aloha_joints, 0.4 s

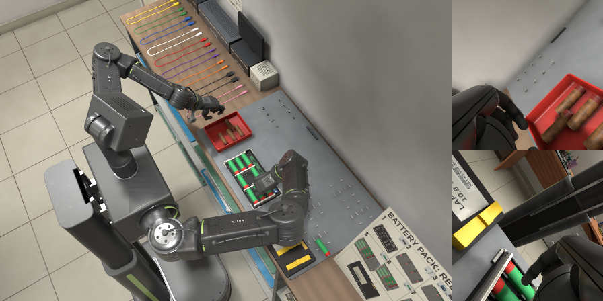R joints 92 26 -119 84 134 -77 -143, 434 -85 59, 1 27 -96, -100 0 -1, 14, tips 13 20 105, 13 57 106, 6 37 54, -8 36 48, -18 35 44. L joints 98 81 -123 136 29 -51 73, 430 272 101, 10 -1 -99, -99 10 -10, 13, tips 14 -21 90, 14 -57 92, 5 -36 62, -9 -34 55, -18 -32 50. Torso joints 711. Base. Camera 103 -617 1370, 19 49 -85, 88 -47 -7
[1.716, 1.420, -2.147, 2.374, 0.506, -0.890, 1.282, 0.16, 0.014, -0.021, 0.090, 0.014, -0.057, 0.092, 0.005, -0.036, 0.062, -0.009, -0.034, 0.055, -0.018, -0.032, 0.050, 1.606, 0.450, -2.075, 1.463, 2.342, -1.341, -2.500, 0.18, 0.013, 0.020, 0.105, 0.013, 0.057, 0.106, 0.006, 0.037, 0.054, -0.008, 0.036, 0.048, -0.018, 0.035, 0.044, 0.711, 0.000, 0.000, 0.000]

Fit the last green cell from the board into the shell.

[1.718, 1.421, -2.147, 2.375, 0.509, -0.891, 1.280, 0.15, 0.014, -0.022, 0.090, 0.014, -0.057, 0.092, 0.005, -0.036, 0.062, -0.009, -0.034, 0.055, -0.018, -0.032, 0.050, 1.735, 0.753, -2.149, 1.721, 2.271, -0.994, -2.075, 0.13, 0.012, 0.023, 0.105, 0.013, 0.055, 0.105, 0.005, 0.037, 0.060, -0.008, 0.034, 0.054, -0.017, 0.033, 0.049, 0.710, 0.000, 0.000, 0.000]
